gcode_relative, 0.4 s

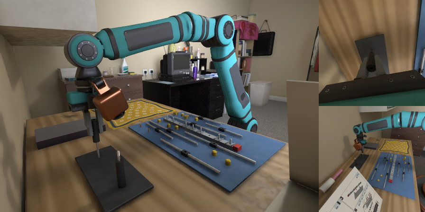R 868 -241 103, 0 0 -100, -97 24 0, 18. Base. Camera 1112 200 303, -75 -60 -27, -62 79 -3

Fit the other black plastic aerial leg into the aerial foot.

G91 G1 X0.1 Y0.0 Z-9.9 A0.0 B0.0 C0.0 S0.4
